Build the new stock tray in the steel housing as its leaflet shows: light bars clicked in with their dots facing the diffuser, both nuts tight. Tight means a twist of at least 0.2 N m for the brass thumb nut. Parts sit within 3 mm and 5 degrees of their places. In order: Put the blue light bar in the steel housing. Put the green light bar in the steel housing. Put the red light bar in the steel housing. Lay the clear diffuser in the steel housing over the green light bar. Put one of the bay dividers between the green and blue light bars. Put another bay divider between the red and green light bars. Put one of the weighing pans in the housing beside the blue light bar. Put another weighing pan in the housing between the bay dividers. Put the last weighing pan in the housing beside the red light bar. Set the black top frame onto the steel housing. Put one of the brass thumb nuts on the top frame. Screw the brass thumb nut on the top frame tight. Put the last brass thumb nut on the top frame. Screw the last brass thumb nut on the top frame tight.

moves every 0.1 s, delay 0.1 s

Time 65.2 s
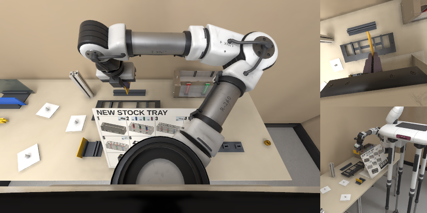C557 R467592335502595532600498499003e557547316 E500557

R554507522499500500500
R555506521
R555506521
R554507521499500500500
R554507521
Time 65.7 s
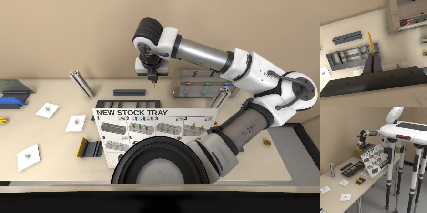C557 R497596347502595530600498499003e577559296 E500557

R554507522e516520470
R555507522500501500500
R554507522
R554507521
R554506521499500500500
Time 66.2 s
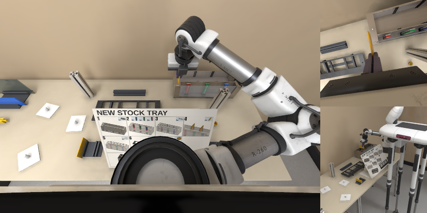C557 R525600358501596529600499499003e585568281 E500557

R554506521
R554506521
R554507521
R555507520499500500500
R555507520
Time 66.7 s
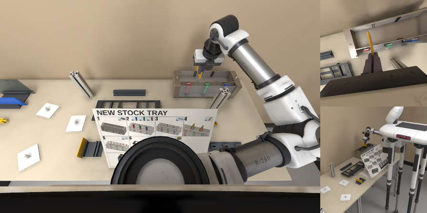C557 R550603368501596527600500499003e588572274 E500557

R554507520
R550509520e498505507
R537516516e497509508
R523523512500501500500
R510520506
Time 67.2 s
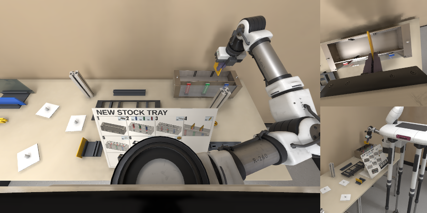C557 R579608378500597526600500499003e587574276 E500557

R503514502
R500507501
R499505501
hold
hold
